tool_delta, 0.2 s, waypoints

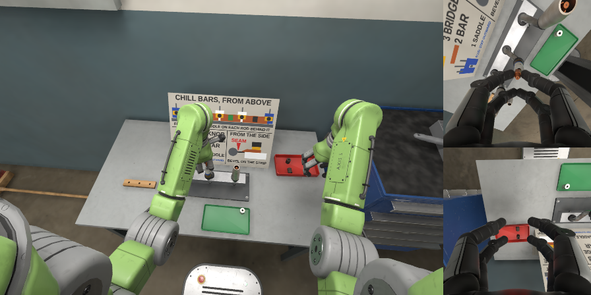R 319 606 333, 0 100 0, -100 0 8, 35, tips 18 -26 146, 18 26 146, -18 26 146, -18 -25 146. L -71 651 374, 0 100 0, 41 0 -91, 9, tips 19 13 146, 18 -12 147, -18 -6 145, -18 6 145. Base. Head 5 55. Camera 1647, 0 82 57, 100 0 0

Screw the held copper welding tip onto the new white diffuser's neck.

R500500500501499501501t500501500i500500500m500500500r500500500 L499502504499500501491t500491496i502513495m500511495r500489495 B500500500 E504500
